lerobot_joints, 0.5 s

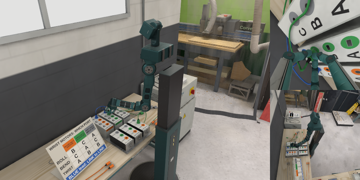R joints -35 -1 103 -55 -87 -79, 451 101 142, 45 0 -89, -42 88 -21, 10, tips 0 -18 150, -1 -1 149, -17 10 150. Torso joints 839. Base. Camera -755 1187 1252, 56 -68 -48, -78 -63 -2
{"j1.pos": -34.6, "j2.pos": -1.3, "j3.pos": 103.5, "j4.pos": -54.9, "j5.pos": -86.5, "j6.pos": -78.9, "grip.pos": 7, "thumb_x.pos": 0.0, "thumb_y.pos": -18.4, "thumb_z.pos": 150.3, "index_x.pos": -1.4, "index_y.pos": -0.8, "index_z.pos": 149.0, "middle_x.pos": -16.9, "middle_y.pos": 9.8, "middle_z.pos": 150.2, "t1.pos": 839.4, "forward.pos": 0.0, "left.pos": 0.0, "turn_left.pos": 0.0}

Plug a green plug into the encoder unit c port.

{"j1.pos": -34.5, "j2.pos": -1.2, "j3.pos": 102.1, "j4.pos": -54.8, "j5.pos": -85.8, "j6.pos": -78.2, "grip.pos": 0, "thumb_x.pos": -2.0, "thumb_y.pos": 2.6, "thumb_z.pos": 138.3, "index_x.pos": -5.0, "index_y.pos": -2.6, "index_z.pos": 147.0, "middle_x.pos": 4.1, "middle_y.pos": -13.2, "middle_z.pos": 132.2, "t1.pos": 839.2, "forward.pos": 0.2, "left.pos": 0.0, "turn_left.pos": 0.0}
